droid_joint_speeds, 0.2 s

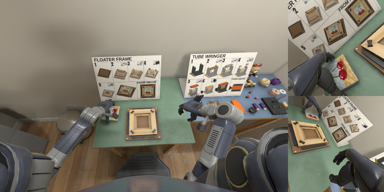R joints 23 -7 9 120 34 -96 -57, 345 -245 117, 0 0 -100, 82 58 0, 38, tips 15 20 124, 24 73 125, 7 73 125, -10 40 66, -21 39 59. L joints 94 32 -119 102 12 -51 26, 429 199 21, 1 0 -100, -99 13 -1, 96, tips 15 19 119, 21 -113 119, 4 -114 121, -13 -115 117, -28 -109 99. Torso joints 662. Base. Camera 102 -3 710, 55 -3 -84, -5 -100 0

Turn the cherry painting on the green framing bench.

[0.00, 0.00, 0.00, 0.00, 0.00, 0.00, 0.00, 0.60, 0.000, 0.000, 0.000, 0.000, 0.000, 0.000, 0.000, 0.000, 0.000, 0.000, 0.000, 0.000, 0.000, 0.000, 0.000, 0.00, -0.01, -0.03, -0.04, -0.04, 0.04, 0.03, 0.00, 0.000, -0.041, 0.014, 0.000, 0.021, 0.007, 0.000, 0.005, 0.001, 0.000, 0.000, 0.000, 0.000, 0.000, 0.000, 0.000, 0.000, 0.000, 0.00]
